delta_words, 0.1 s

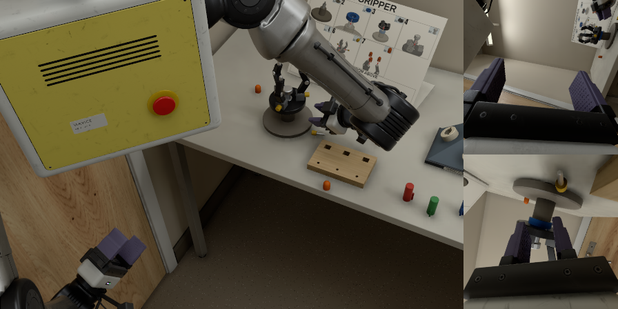R 156 1025 1073, -61 52 60, -44 41 -80, 34. L -292 892 594, 69 -37 62, 10 90 42, 94. Base. Camera 1100, -6 73 68, 100 9 0

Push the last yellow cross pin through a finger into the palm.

R right 2 down 12 near 5 tipnear 19 ccw 4 tipleft 4 L right 0 B500500500
